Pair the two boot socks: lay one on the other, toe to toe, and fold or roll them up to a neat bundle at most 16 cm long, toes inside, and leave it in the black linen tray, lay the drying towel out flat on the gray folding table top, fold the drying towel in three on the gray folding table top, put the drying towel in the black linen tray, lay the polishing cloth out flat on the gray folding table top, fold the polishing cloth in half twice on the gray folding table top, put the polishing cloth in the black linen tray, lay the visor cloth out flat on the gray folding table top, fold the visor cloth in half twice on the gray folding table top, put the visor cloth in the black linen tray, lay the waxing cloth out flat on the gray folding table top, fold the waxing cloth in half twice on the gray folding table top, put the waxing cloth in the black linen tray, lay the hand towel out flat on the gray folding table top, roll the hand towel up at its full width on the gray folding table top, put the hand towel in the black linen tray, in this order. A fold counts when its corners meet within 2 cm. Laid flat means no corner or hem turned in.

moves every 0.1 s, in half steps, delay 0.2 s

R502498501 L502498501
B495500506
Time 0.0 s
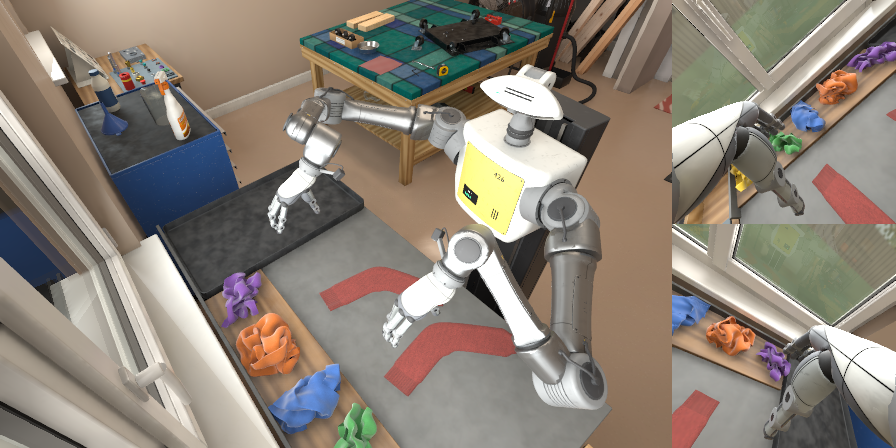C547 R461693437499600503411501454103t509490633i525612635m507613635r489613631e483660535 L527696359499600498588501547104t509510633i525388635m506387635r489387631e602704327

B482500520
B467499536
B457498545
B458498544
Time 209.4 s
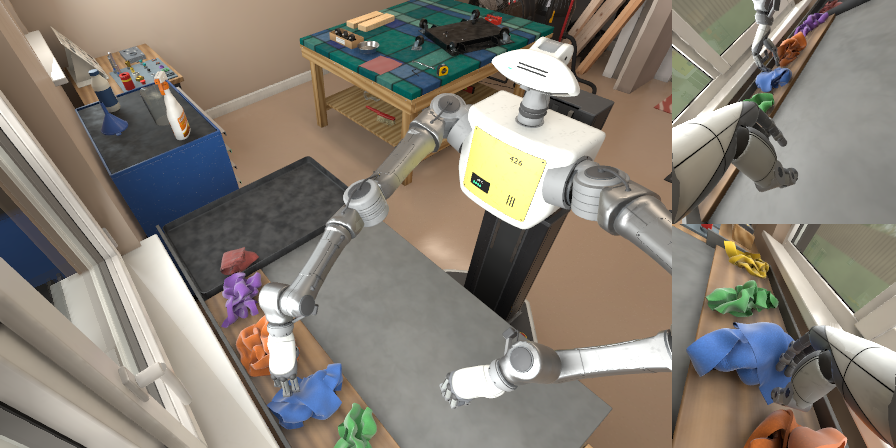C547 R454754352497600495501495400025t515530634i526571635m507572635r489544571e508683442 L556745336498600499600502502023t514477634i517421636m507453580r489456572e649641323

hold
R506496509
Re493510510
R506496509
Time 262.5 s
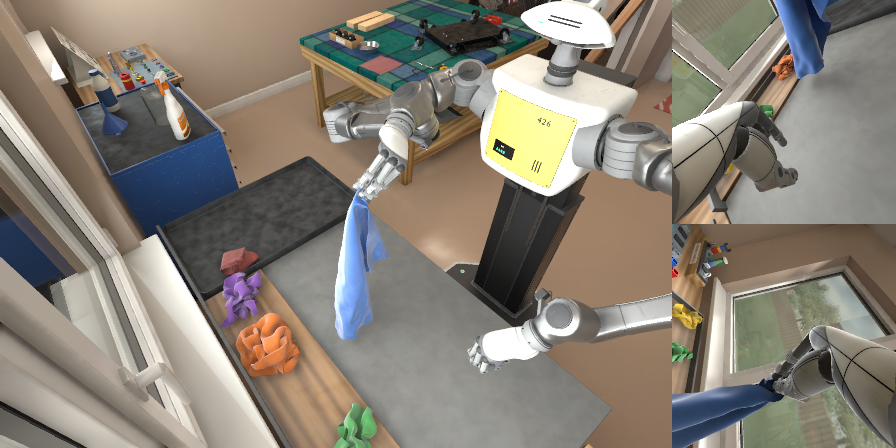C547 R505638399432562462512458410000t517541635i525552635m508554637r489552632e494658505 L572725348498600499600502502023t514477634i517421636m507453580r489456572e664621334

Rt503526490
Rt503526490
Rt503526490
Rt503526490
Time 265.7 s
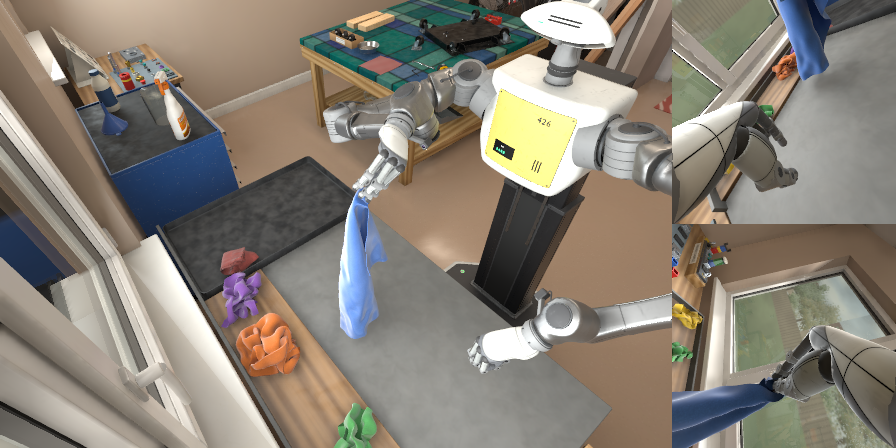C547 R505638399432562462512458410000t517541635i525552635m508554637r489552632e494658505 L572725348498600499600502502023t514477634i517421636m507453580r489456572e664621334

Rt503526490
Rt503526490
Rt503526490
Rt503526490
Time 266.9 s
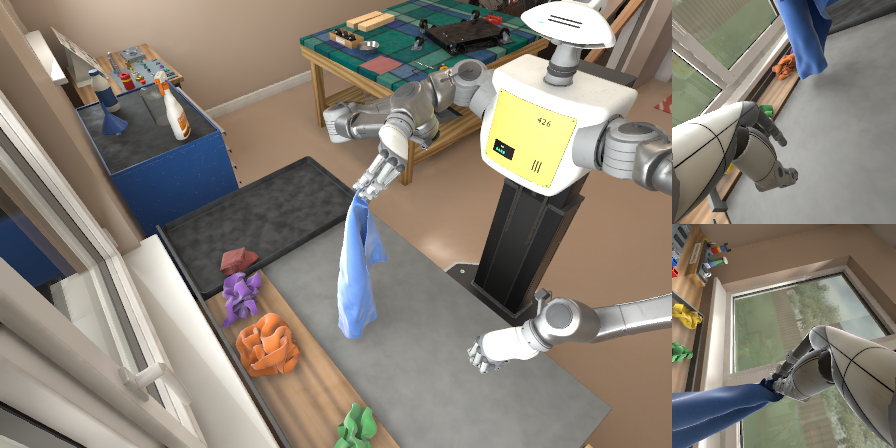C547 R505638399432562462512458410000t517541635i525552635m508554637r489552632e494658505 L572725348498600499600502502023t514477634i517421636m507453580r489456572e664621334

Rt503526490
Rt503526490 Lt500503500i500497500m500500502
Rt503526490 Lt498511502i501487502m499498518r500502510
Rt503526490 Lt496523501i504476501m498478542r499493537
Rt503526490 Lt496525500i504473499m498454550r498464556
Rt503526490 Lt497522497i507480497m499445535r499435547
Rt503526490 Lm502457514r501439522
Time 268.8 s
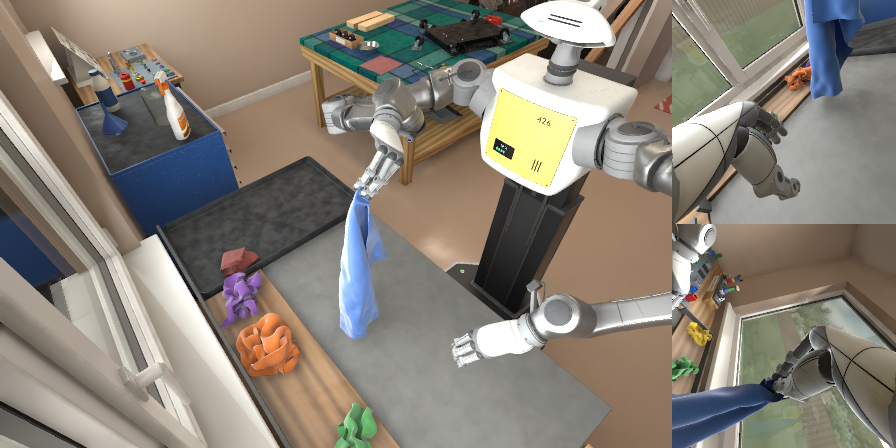C547 R506638401442563447532458415000t517540635i525552635m508554637r489552632e493658516 L565718352490598517598507518064t512488634i525405635m506411635r489410631e666623334

R499498512500474500500t503526490 L477470518520484509500t501491501i500511500m500505500r500505500
R499498512500474500500t503526489 L476472520520482509500t500498500i500511500m500504500r500505500
R500498510500474500500t503526489 L477472518520482509500t500499500i500505500
R500498510500474500500t503526489 L476472517520484509500t500499500i500504500
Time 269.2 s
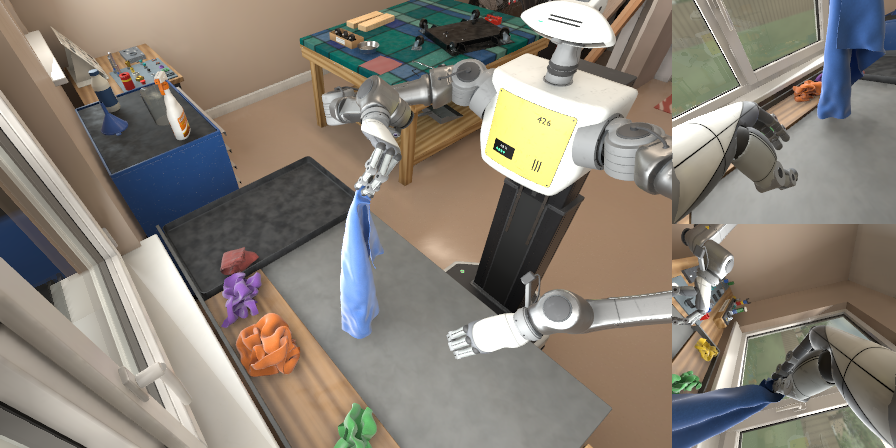C547 R506638402453562437548458423000t517540635i525552635m508554637r489552632e493656525 L559712356481594529595510531040t514476634i525418635m506422635r489421631e668627333

R502496511500474497500t503526490 L476472517520484509500t500495500i500501500
R502498511500474497500t503526490 L475472519520484509500t500501500i500500501
R502498511500474500500t503526490 L476472520520484509500t500501500i499500500
R501498513500474500500t503526489 L477472518520484509500t500501500i500501500
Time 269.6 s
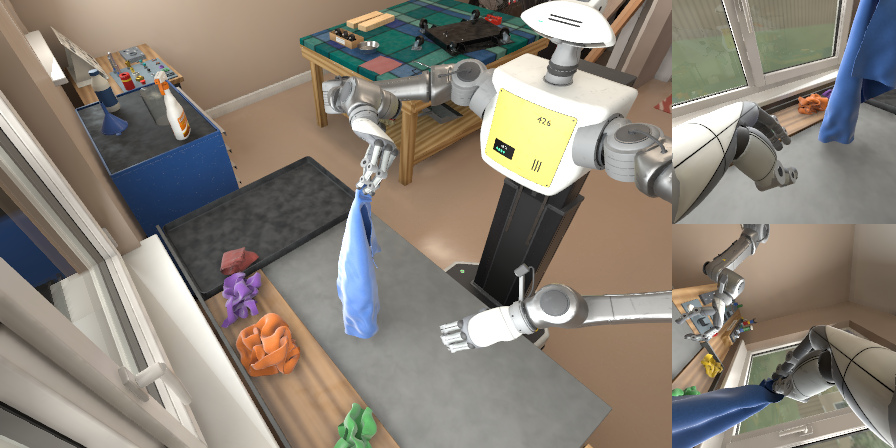C547 R507638403466563430561458433000t517540635i525552635m508554637r489552632e493651532 L554706359471587540589510544034t514474634i525423635m506424635r489423631e670632333

R499498512500474500500t503526489 L477474518520484509500
R500498510500474500500t503526489 L476474520520484509500
R501498508501474498500t503526489 L476474520520482509500t500499500
R501498508501474498500t503526490 L476474520520482509500
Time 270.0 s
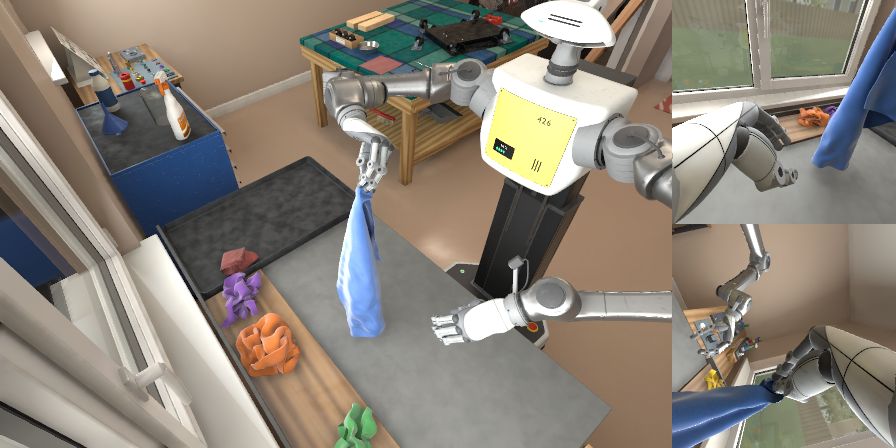C547 R507638405480562424573458446000t517540635i525551635m508554637r489552632e493646536 L548700363460578548583508555035t514476634i525424635m506424635r489423631e671638333

R501498508502474501500t503526490 L476474520520484509500e487534498
R501498508502474501500t503526490 L476476520520484509500
R501498508501474498500t503527489 L476476520519484508500
R501496508501478498500t503527489e499510470 L480478518516486509500
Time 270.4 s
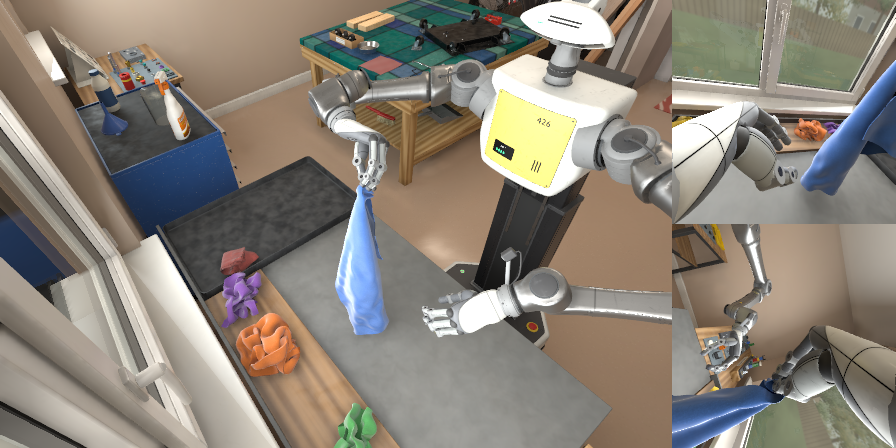C547 R507638406494562422582458460000t517540635i525551635m508554637r489552632e492650533 L542695367449567553575504566035t514475634i525424635m506424635r489423631e670645332

R503498507500482500500t503527489 L487484515513490506500
Rt503527489 L496488509507494505500
Rt503527489
Rt503527489 L500498503
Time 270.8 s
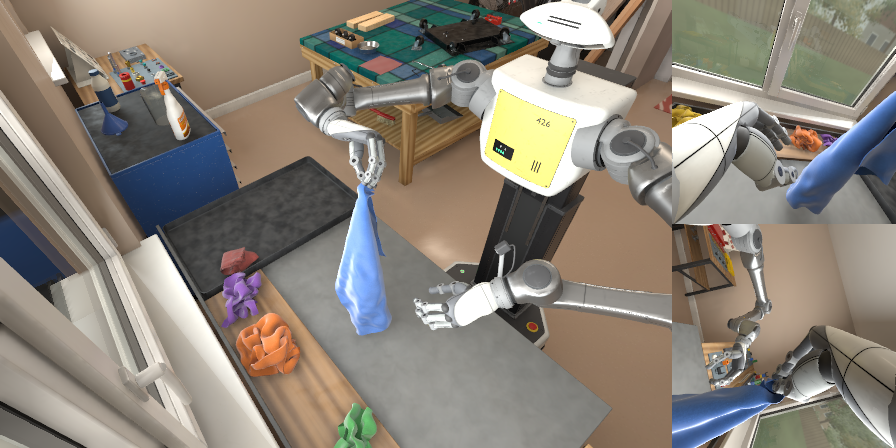C547 R508638407506562422586458473000t517540635i525551635m508554637r489552632e492653527 L538691370441559555569500573035t514475634i525424635m506424635r489423631e667651332

Rt503527489
Rt503527489
Rt503527489
Rt503527489
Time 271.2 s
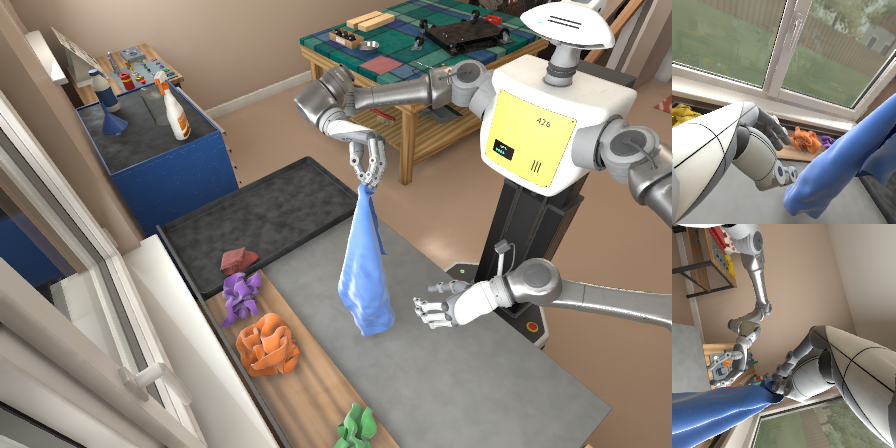C547 R508638407506562422586458473000t517540635i525551635m508554637r489552632e492653527 L538691370440558555568501573035t514475634i525424635m506424635r489423631e667652332

Rt503527489 L502498504
Rt503527489
Rt503527489
Rt503527489
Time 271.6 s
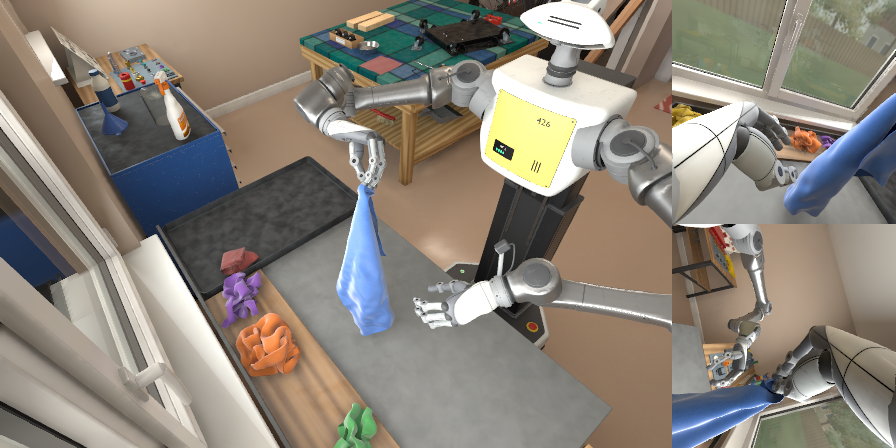C547 R508638407506562422586458473000t517540635i525551635m508554637r489552632e492653527 L538691370440558555568501573035t514475634i525424635m506424635r489423631e667652332

Rt503527489
Rt503527489
Rt503527489
Rt503527489
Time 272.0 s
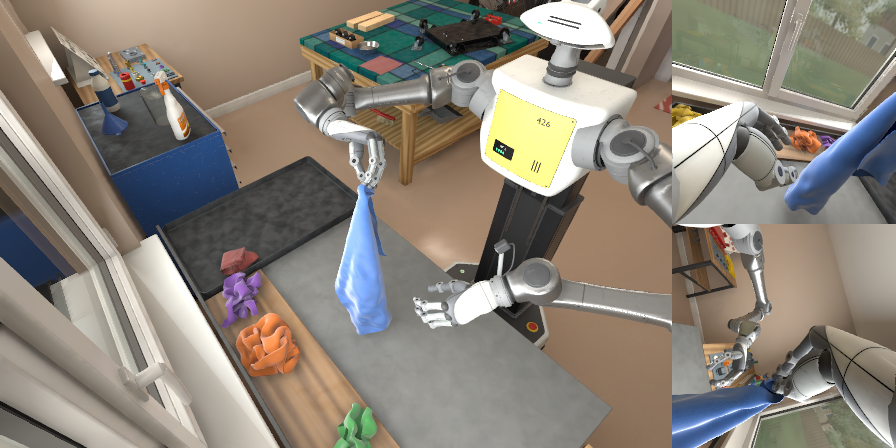C547 R508638407506562422586458473000t517540635i525551635m508554637r489552632e492653527 L538691370440558555568501573035t514475634i525424635m506424635r489423631e667652332

Rt503527489
Rt503527489
Rt503527489
Rt503527489
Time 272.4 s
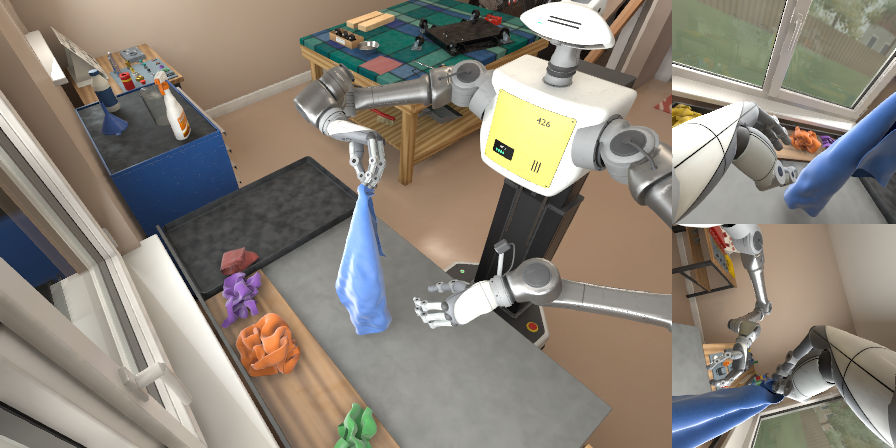C547 R508638407506562422586458473000t517540635i525551635m508554637r489552632e492653527 L538691370440558555568501573035t514475634i525424635m506424635r489423631e667652332

Rt503527489
Rt503527489
Rt503527489
Rt503527489
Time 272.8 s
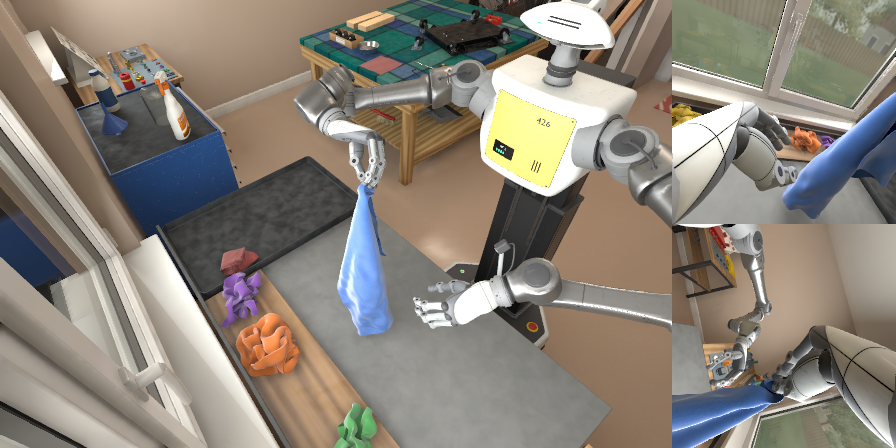C547 R508638407506562422586458473000t517540635i525551635m508554637r489552632e492653527 L538691370440558555568501573035t514475634i525424635m506424635r489423631e667652332

Rt503527489
Rt503527489
Rt503527489
Rt503527489
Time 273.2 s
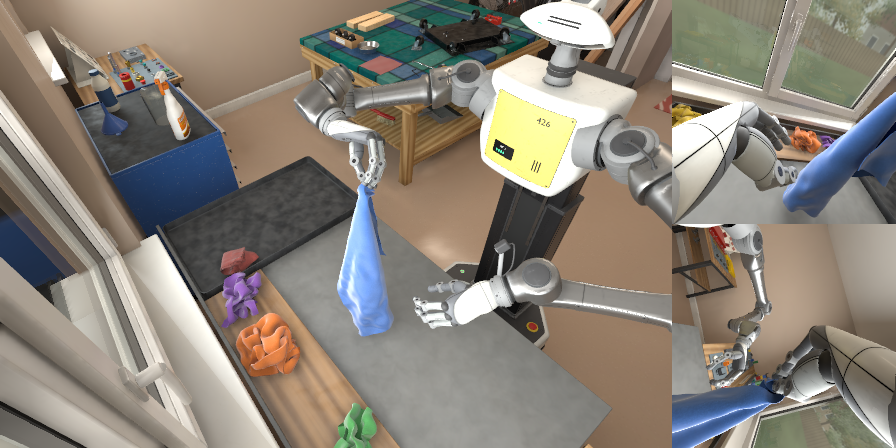C547 R508638407506562422586458473000t517540635i525551635m508554637r489552632e492653527 L538691370440558555568501573035t514475634i525424635m506424635r489423631e667652332

Rt503527489
Rt503527489
Rt503527489
Rt503527489
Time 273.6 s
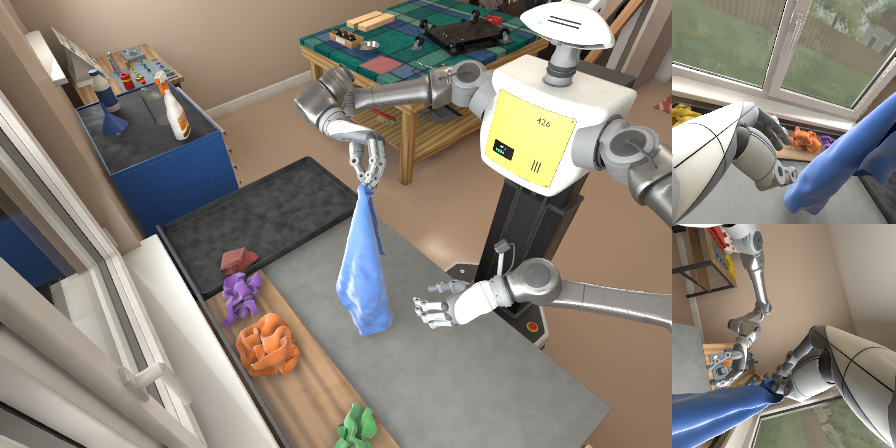C547 R508638407506562422586458473000t517540635i525551635m508554637r489552632e492653527 L538691370440558555568501573035t514475634i525424635m506424635r489423631e667652332

Rt503527489
Rt503527489
Rt503527489
Rt503527489
Rt503527489
Rt503527489
Rt503527489
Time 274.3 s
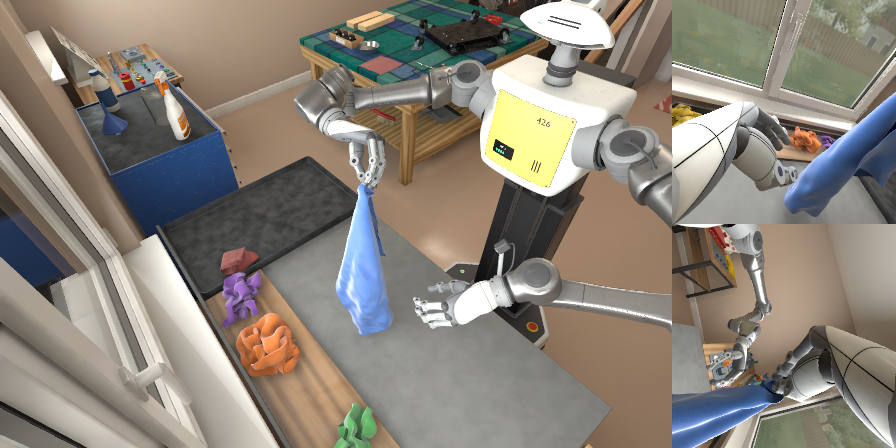C547 R508638407506562422586458473000t517540635i525551635m508554637r489552632e492653527 L538691370440558555568501573035t514475634i525424635m506424635r489423631e667652332

Rt503527489
Rt503527489
Rt503527489
Rt503527489
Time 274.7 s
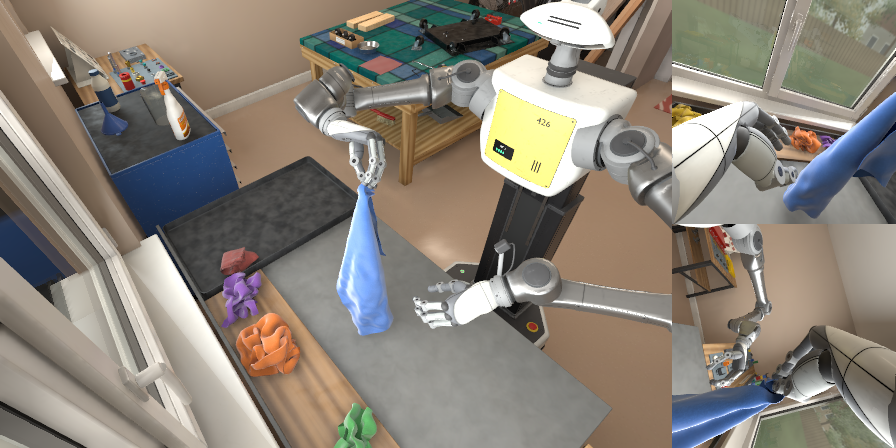C547 R508638407506562422586458473000t517540635i525551635m508554637r489552632e492653527 L538691370440558555568501573035t514475634i525424635m506424635r489423631e667652332

Rt503527489
Rt503527489
Rt503527489
Rt503527489
Rt503527489
Rt503527489
Rt503527489
Rt503527489
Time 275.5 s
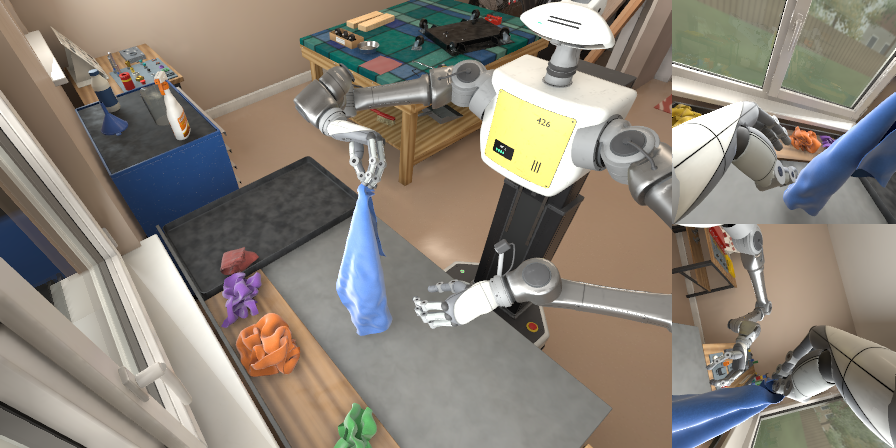C547 R508638407506562422586458473000t517540635i525551635m508554637r489552632e492653527 L538691370440558555568501573035t514475634i525424635m506424635r489423631e667652332

Rt503527489
Rt503527489
Rt503527489
Rt503527489
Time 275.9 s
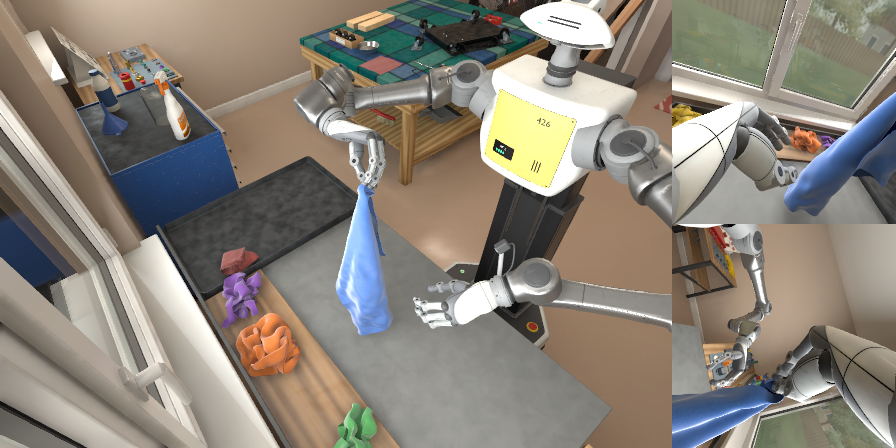C547 R508638407506562422586458473000t517540635i525551635m508554637r489552632e492653527 L538691370440558555568501573035t514475634i525424635m506424635r489423631e667652332

Rt503527489
Rt503527489
Rt503527489 L500496507t500498500i500503500m500502500r500503500
Rt503527489 L493492520t501496500i500505500m500505500r500505500
Rt503527489 L485486536502500501500i500505500r500505500
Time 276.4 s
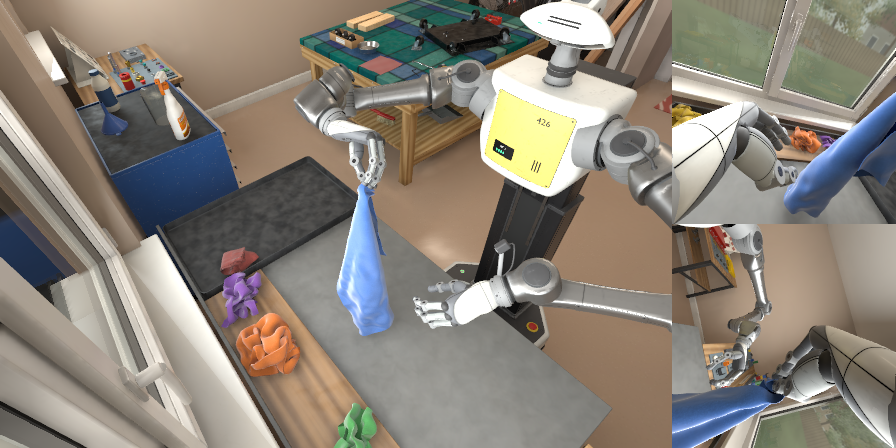C547 R508638407506562422586458473000t517540635i525551635m508554637r489552632e492653527 L538691370440558555568501573035t514475634i525424635m506424635r489423631e667652332

Rt503527489 L477478550t501496500i500505500m500505500r500505500
Rt503527489 L471474558502500501500t501497500m500504500e447504499
Rt503527489 L473472559503500502500t501497500
Rt503527489 L474474555t500497499i500503499m500501499
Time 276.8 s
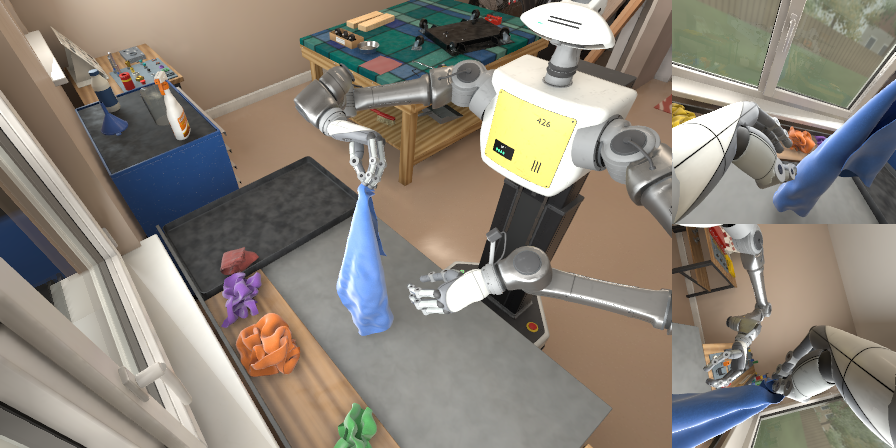C547 R508638407506562422586458473000t517540635i525551635m508554637r489552632e492653527 L534688378440558556568500573024t515470634i525430636m506430635r489430631e662654332

Rt503527489 L477480550500500503500t500501500i500501500m501500500e449508503
Rt503527489 L478484545500500503500t500501500
Rt503527489 L480488539503500502500t500497500i500501500m500501500
Rt503527489 L482490536t500492498i499504498m499502499
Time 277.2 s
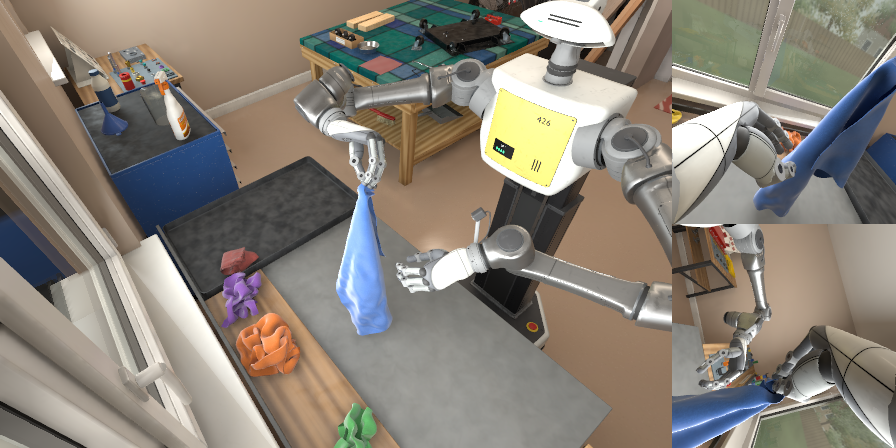C547 R508638407506562422586458473000t517540635i525551635m508554637r489552632e492653527 L528683389439556556568500573020t516468634i525433635m507431635r489431631e651655332

Rt503527489 L484494530t500501500i500499500m499500500
Rt503527489 L486498527500500503500t500502501
Rt503527489 L486502524e470510508
Rt503527489 L487504522
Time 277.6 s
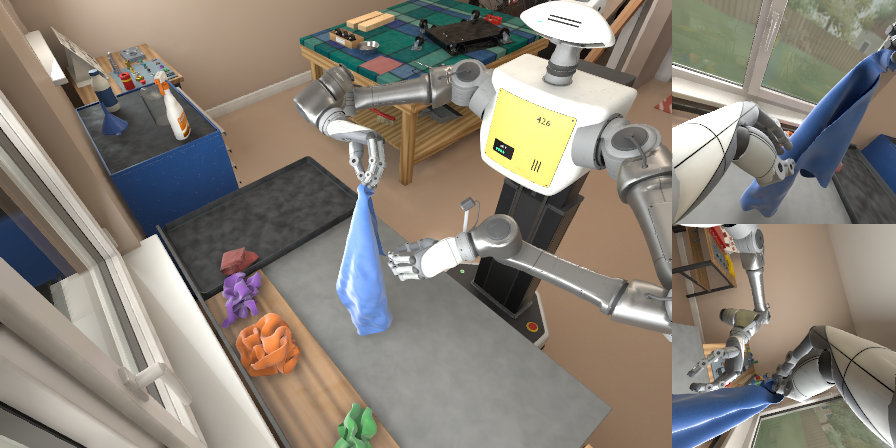C547 R508638407506562422586458473000t517540635i525551635m508554637r489552632e492653527 L524682396439555557568500573016t516465633i525434635m506432635r489431631e643657334

Rt503527489 L488504521
Rt503527489 L487508518
Rt503527489 L487510515
Rt503527489 L488514514
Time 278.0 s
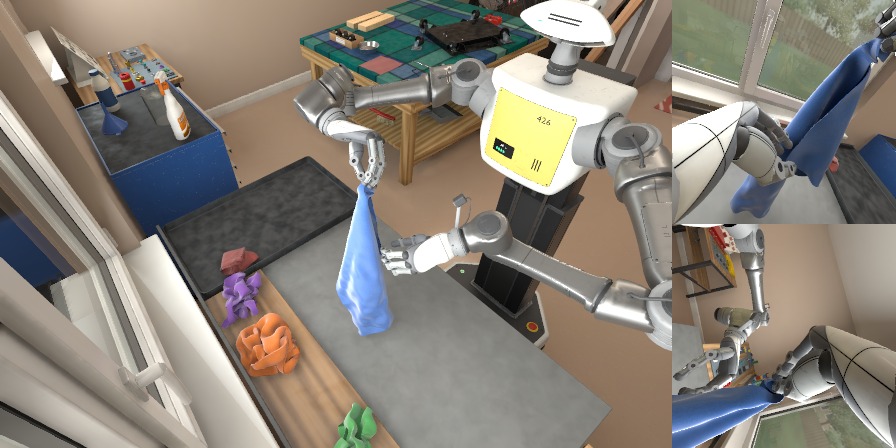C547 R508638407506562422586458473000t517540635i525551635m508554637r489552632e492653527 L521683400438554557568500573019t516467634i525432635m506432635r489431631e638660335

Rt503527489 L490516510
Rt503527489 L493516507
Rt503527489 L496514502
Rt503527489 L500510500
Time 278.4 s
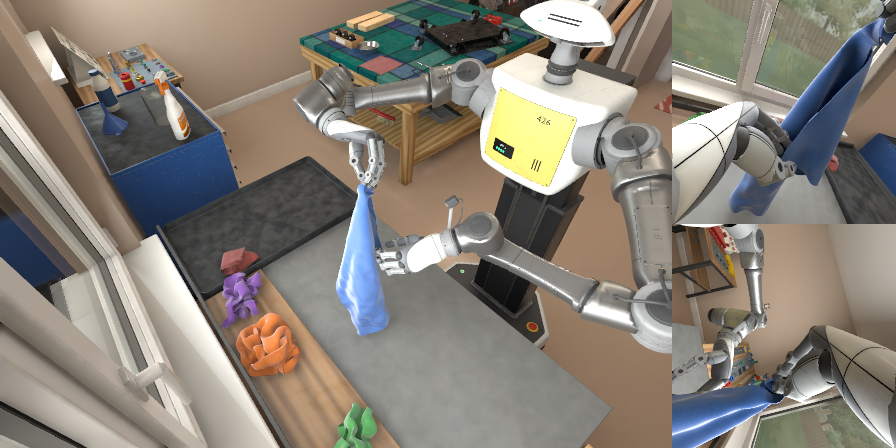C547 R508638407506562422586458473000t517540635i525551635m508554637r489552632e492653527 L517686402438554557568500573019t516467634i525432635m506432635r489431631e634663337

Rt503527489
Rt503527489
Rt503527489 L502498501
Rt503527489
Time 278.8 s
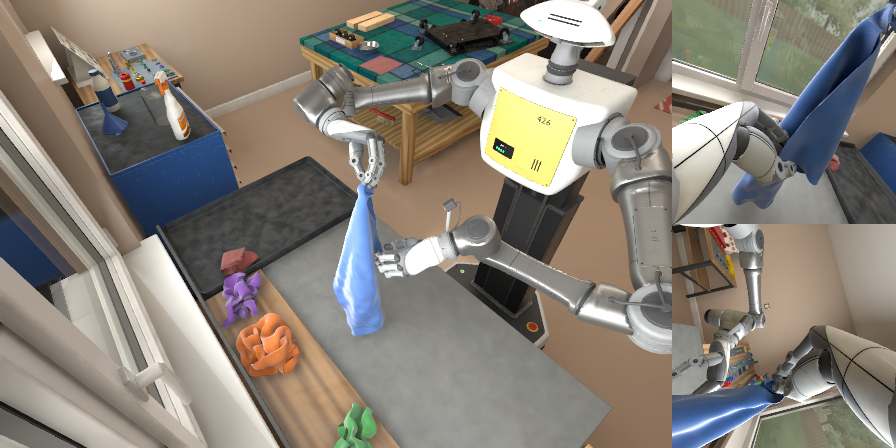C547 R508638407506562422586458473000t517540635i525551635m508554637r489552632e492653527 L517688402438554557568500573019t516467634i525432635m506432635r489431631e633666337

Rt503527489
Rt503527489
Rt503527489
Rt503527489
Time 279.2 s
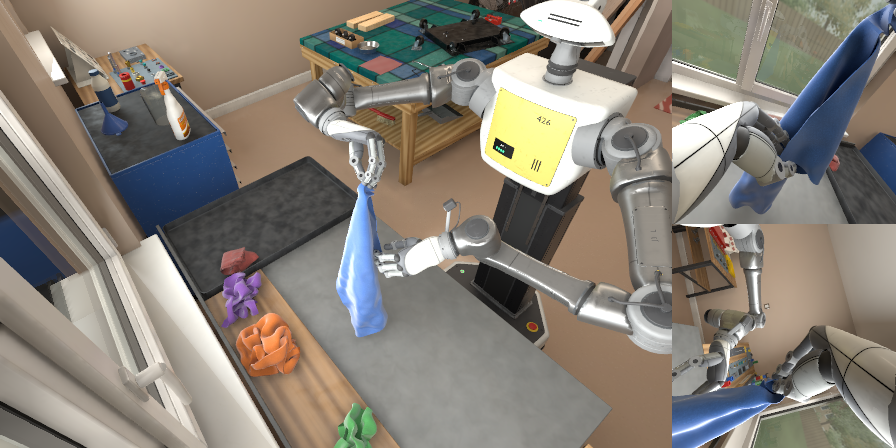C547 R508638407506562422586458473000t517540635i525551635m508554637r489552632e492653527 L517688402438554557568500573019t516467634i525432635m506432635r489431631e633666337

Rt503527489
Rt503527489
Rt503527489
Rt503527489 L503498500
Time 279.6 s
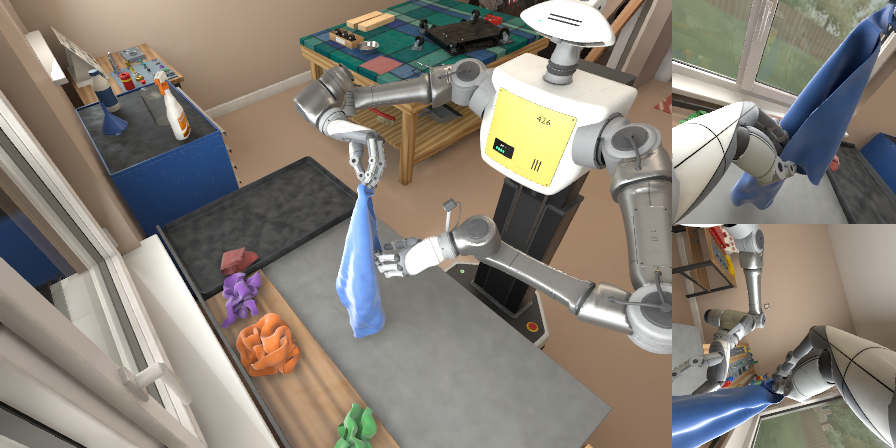C547 R508638407506562422586458473000t517540635i525551635m508554637r489552632e492653527 L517688402438554557568500573019t516467634i525432635m506432635r489431631e633666337

Rt503527489
Rt503527489
Rt503527489
Rt503527489
Rt503527489
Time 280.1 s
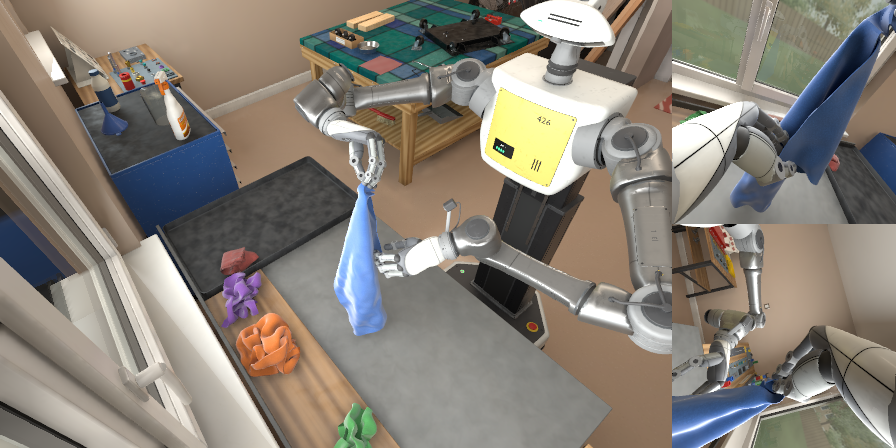C547 R508638407506562422586458473000t517540635i525551635m508554637r489552632e492653527 L517688402438554557568500573019t516467634i525432635m506432635r489431631e633666337

Rt503527489
Rt503527489
Rt503527489
Rt503527489
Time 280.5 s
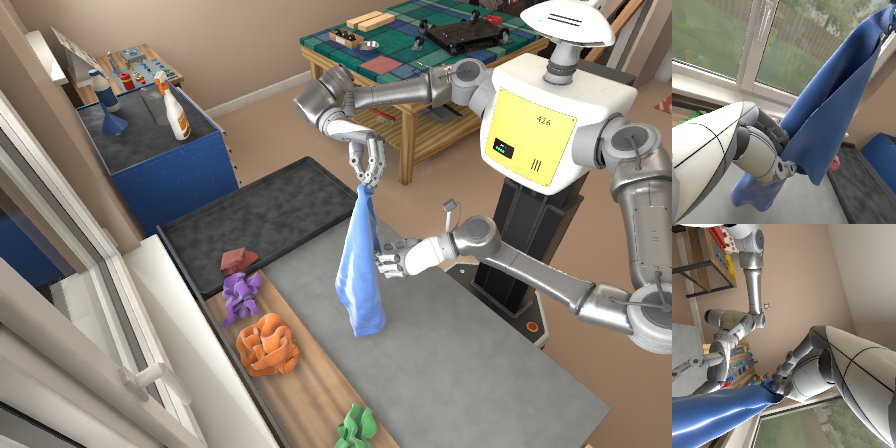C547 R508638407506562422586458473000t517540635i525551635m508554637r489552632e492653527 L517688402438554557568500573019t516467634i525432635m506432635r489431631e633666337

Rt503527489
Rt503527489
Rt503527489
Rt503527489
Rt503527489
Rt503527489
Rt503527489
Rt503527489 L500496503
Rt503527489 L499496504
Rt503527489 L498496506
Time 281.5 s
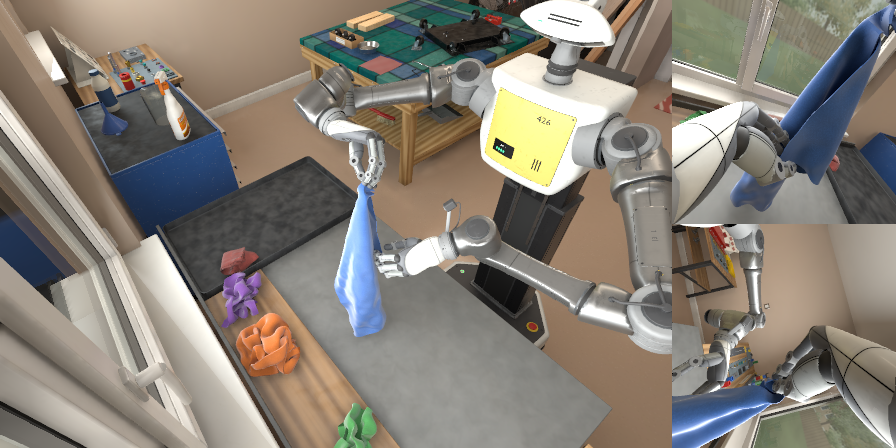C547 R508638407506562422586458473000t517540635i525551635m508554637r489552632e492653527 L517688402438554557568500573019t516467634i525432635m506432635r489431631e633666337

Rt503527489 L497496508
Rt503527489
Rt503527489 L500498503
Rt503527489
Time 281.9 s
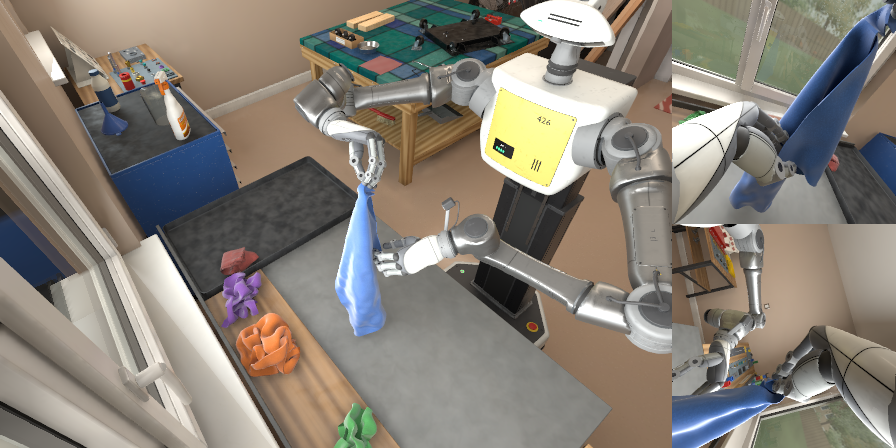C547 R508638407506562422586458473000t517540635i525551635m508554637r489552632e492653527 L516688403438554557568500573019t516467634i525432635m506432635r489431631e632666338

Rt503527489
Rt503527489
Rt503527489 Lt500497500i500502500m500502500r500503500
Rt503527489 Lt501495500i500505500m500504500r500505500
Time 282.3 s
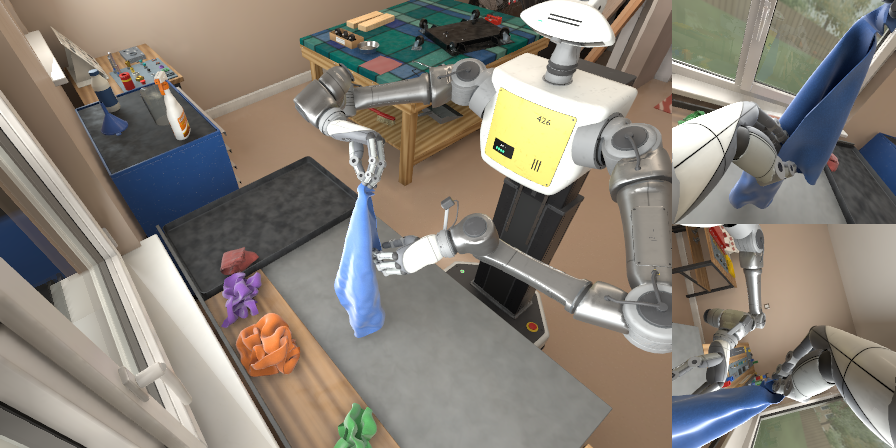C547 R508638407506562422586458473000t517540635i525551635m508554637r489552632e492653527 L516688403438554557568500573019t516467634i525432635m506432635r489431631e632666338

Rt503527489 Lt501495500r500505500
Rt503527489 Lt501495500i500505500m500504500r500505500
Rt503527489 Lt501496500i500505500m500504500r500505500
Rt503527489 Lt501496500i500505500m500504500r500505500
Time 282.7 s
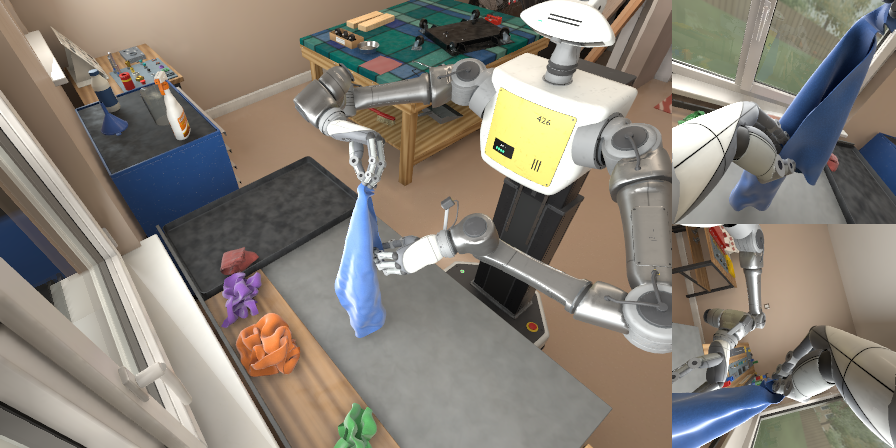C547 R508638407506562422586458473000t517540635i525551635m508554637r489552632e492653527 L516688403438554557568500573012t516463634i525436635m506435635r489435631e632666338

Rt503527489 Lt501496500i500505500m500504500r500505500
Rt503527489 Lt501496500i500506500m500504500r500505500
Rt503527489 Lt501496500i500506500m500504500r500505500
Rt503527489 Lt501496500i500506499m500505500r500505500
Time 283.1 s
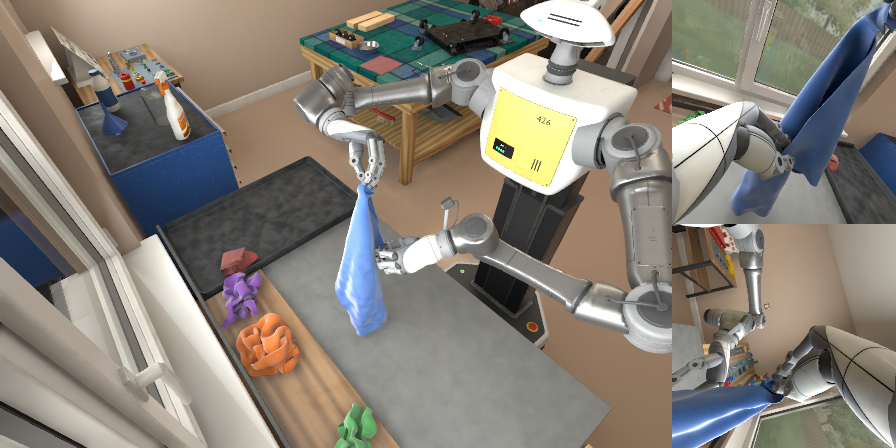C547 R508638407506562422586458473000t517540635i525551635m508554637r489552632e492653527 L516688403438554557568500573002t517458634i525441636m506439635r489441631e632666338

Rt503527489 Lt501494500i499506498m500505500r500505500
Rt503527489 Li499504499m500505500
Rt503527489 Lt501495499i499504499m501500500
Rt503527489 Lt501490497i498508498m500502499
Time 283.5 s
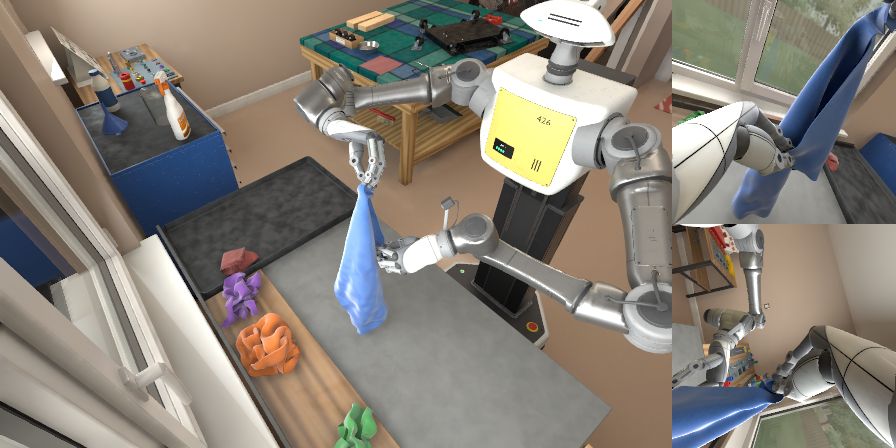C547 R508638407506562422586458473000t517540635i525551635m508554637r489552632e492653527 L516688403438554557568500573000t517458636i526444636m506445635r489447632e632666338

Rt503527489 Lt502486495i497511496m500503498
Rt503527489 Lt502485495
Rt503527489 Lt502485495
Rt503527489 Lt502485495
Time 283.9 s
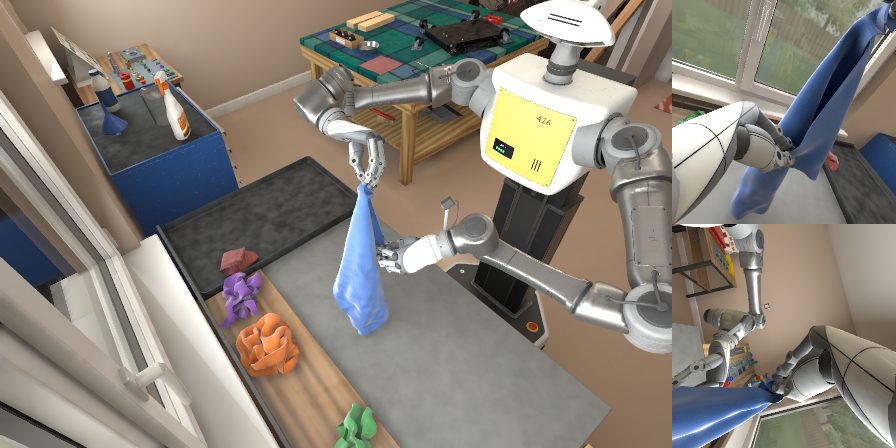C547 R508638407506562422586458473000t517540635i525551635m508554637r489552632e492653527 L516688403438554557568500573000t517457636i526444636m506446636r489449632e632666338

Rt503527489 Lt502485495
Rt503527489 Lt502485495
Rt503527489 Lt503479492i496514494m500505497
Rt503527489 Lt503475491i495516494m500506497
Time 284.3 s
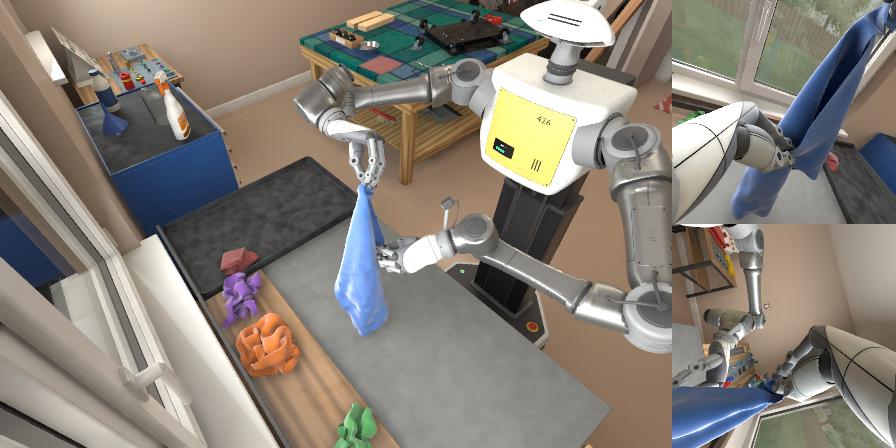C547 R508638407506562422586458473000t517540635i525551635m508554637r489552632e492653527 L516688403438554557568500573000t517457636i526444636m506446635r489449632e632666338

Rt503527489 Lt503475490
Rt503527489 Lt503476490
Rt503527489 Lt503476490m499506497
Rt503527489 Lt503476490
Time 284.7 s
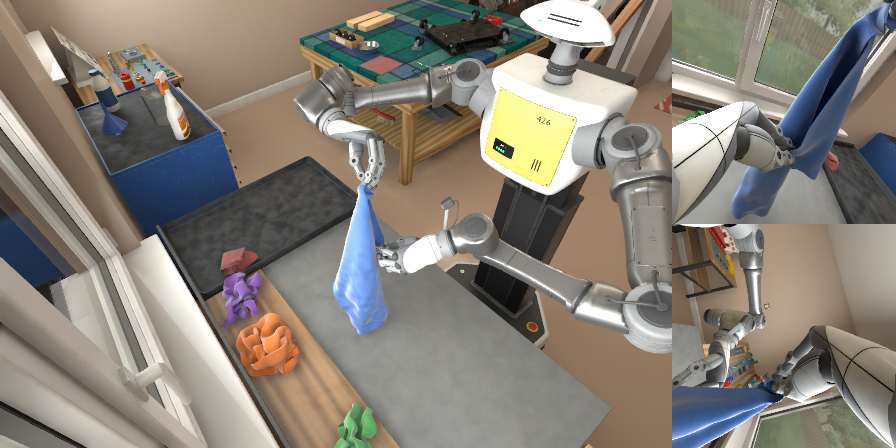C547 R508638407506562422586458473000t517540635i525551635m508554637r489552632e492653527 L516688403438554557568500573000t517456635i526444636m507446635r489449632e632666338

Rt503527489 Lt503476490
Rt503527489 Lt503476490
Rt503527489 Lt503476490
Rt503527489 Lt503476490
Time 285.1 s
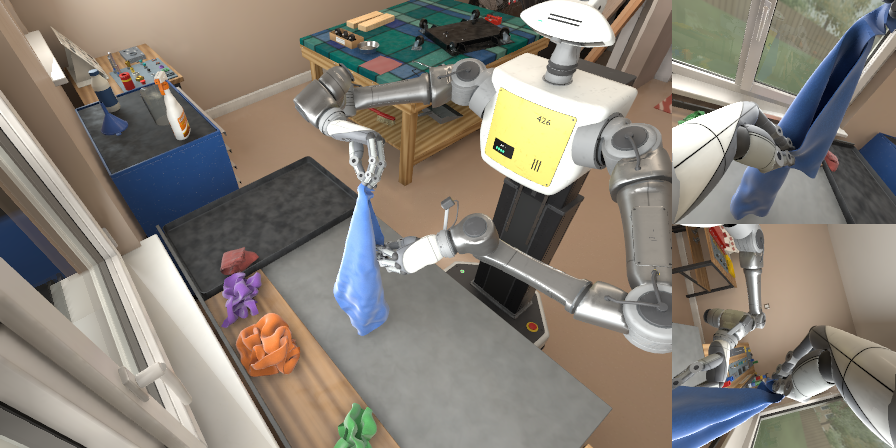C547 R508638407506562422586458473000t517540635i525551635m508554637r489552632e492653527 L516688403438554557568500573000t517456635i526444636m507446635r489449632e632666338

Rt503527489 Lt503476490
Rt503527489 Lt503476490
Rt503527489 L504498498t503476490
R502500501t503527489 L510496492t503476490
R500502503t503527489 L518494485t503476490
R501504506t503527489 L525488478t503476490e526478487
R500504507t503527489 L530484472t503476490
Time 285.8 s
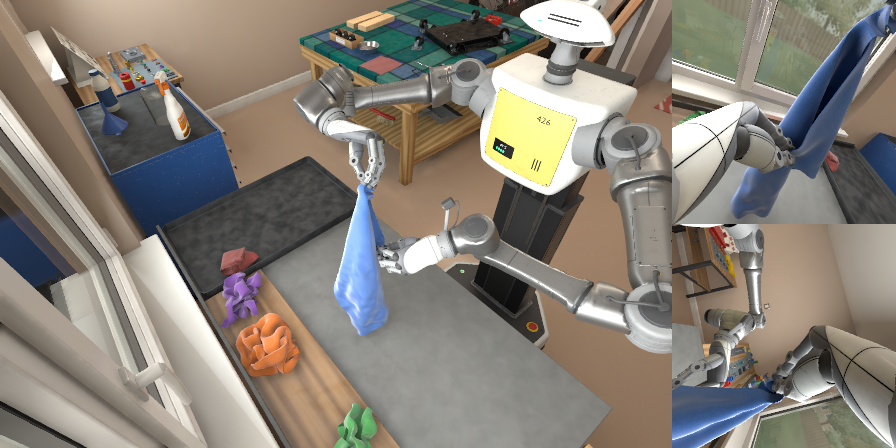C547 R508638407506562422586458473000t517540635i525551635m508554637r489552632e492653527 L516688402438554557568500573000t517456635i526444636m507446635r489449632e633665337

R500504507t503527489 L529480469t503476490
R498504506t503527489 L525478471t503476490
R500506507t503527489 L523478475t503476490
R497508508t503527489 L522476476t503476490
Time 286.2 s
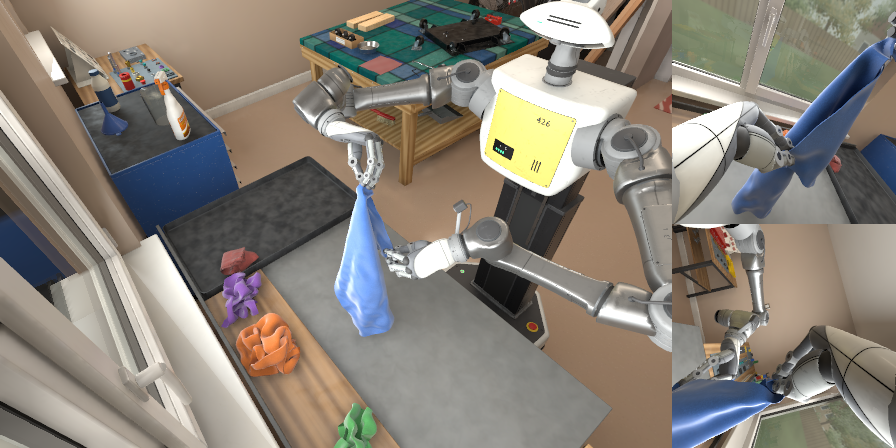C547 R507639408506562422586458473000t517540635i525551635m508554637r489552632e492654528 L522685397438554557568500573000t517456635i526444636m507446635r489449632e640661335

R497508508t503527489 L519472477497500500500t503476490
R497508508t503527489 L517468480494500501500t503476490
R499506509t503527489 L514466480494500501500t503476490
R498506510t503527489 L514464480494500501500t503476490e518460495
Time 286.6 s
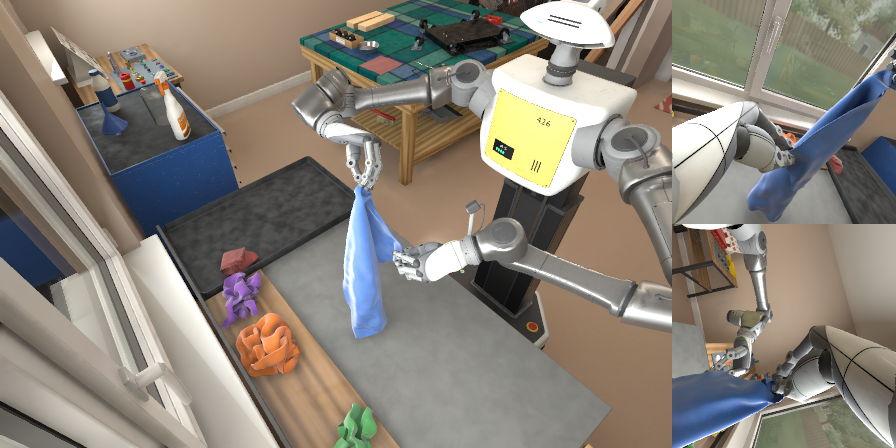C547 R506641409506562422586458473000t517540635i525551635m508554637r489552632e493656529 L526680391438554557568501573000t517456635i526444636m507446635r489449632e647655333

R498508510t503527489 L512462479494500501500t503476490
R496510509t503527489 L511460481493500503500t503476490
R495512511t503527489 L507458483493500503500t503476490
R495508511t503527489 L505458486494500501500t503476490
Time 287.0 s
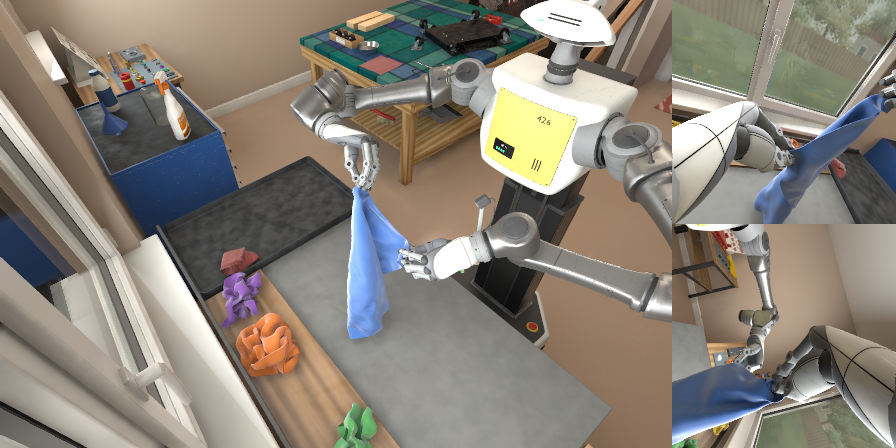C547 R505643411506562422586458473000t517540635i525551635m508554637r489552632e493656531 L529673387438556555568504573000t517456635i526444636m507446635r489449632e652647332

R496506509t503527489 L502464490494500501500t503476490
R497504508t503527489 L502474494t503476490
Rt503527489 L501484498t503476490
Rt503527489 Lt503476490
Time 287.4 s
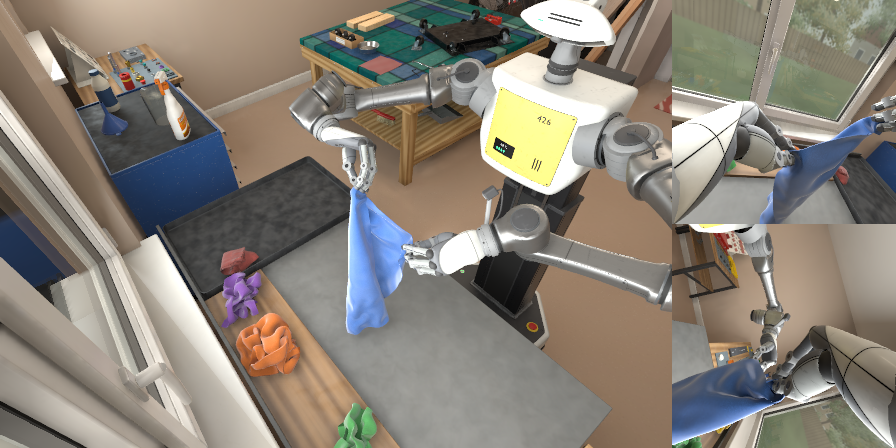C547 R504645413506562422586458473000t517540635i525551635m508554637r489552632e494658533 L529665383437558552568508573000t517456635i526444636m507446635r489449632e654641331

Rt503527489 Lt503476490
Rt503527489 Lt503476490
Rt503527489 Lt503476490
Rt503527489 Lt503476490
